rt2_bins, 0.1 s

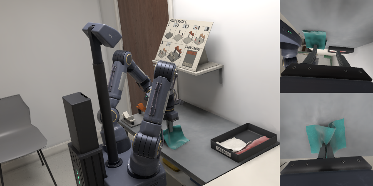R 359 38 74, 0 0 -100, 5 -100 0, 3. L 429 208 135, 0 -81 -59, 100 0 0, 66. Base. Camera -540 -1269 913, 46 82 -35, 85 -52 -11

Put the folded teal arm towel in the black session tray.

0 128 128 133 128 128 128 248 128 128 128 128 128 128 101 128 128 128
